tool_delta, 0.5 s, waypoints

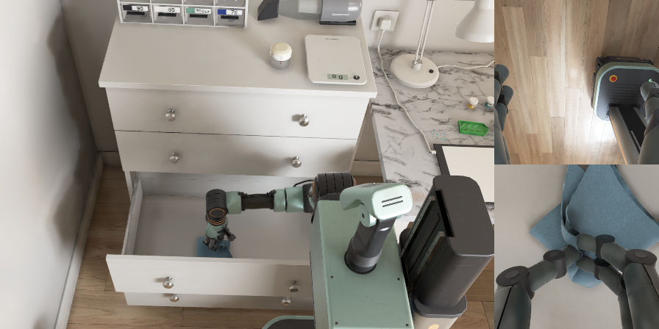R -33 1622 988, 0 100 0, -67 0 -74, 0, tips 0 -6 143, 12 7 145, -12 6 144. L -76 1153 222, 0 100 0, 1 0 100, 126, tips 0 75 145, 12 -74 147, -12 -74 147. Camera 2006, 3 77 64, 100 -4 0

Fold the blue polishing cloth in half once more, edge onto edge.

R501495507500500499500t500510495i500491496m500492497 L500500500500500500500
